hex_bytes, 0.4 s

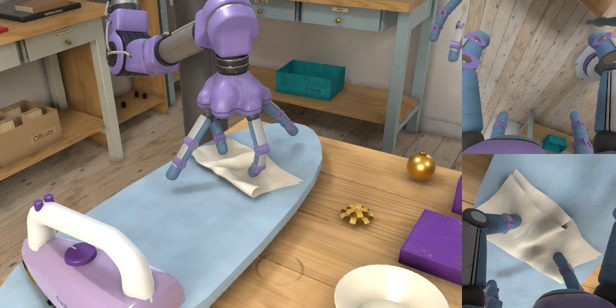R -5 483 866, 1 100 0, 56 -1 -83, 88, tips 0 -52 178, 142 0 161, -2 55 178, -143 0 160. L 562 358 1144, 0 100 0, -76 0 -65, 195, tips 0 110 179, 110 0 179, 0 -110 179, -110 0 179. Camera 551, -2 48 88, 100 4 0

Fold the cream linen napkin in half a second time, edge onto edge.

7F86D27FF7F77F35D38CC8008008008008008008008008007F18007F4801801800800800800000800800800800800800800800800800800800
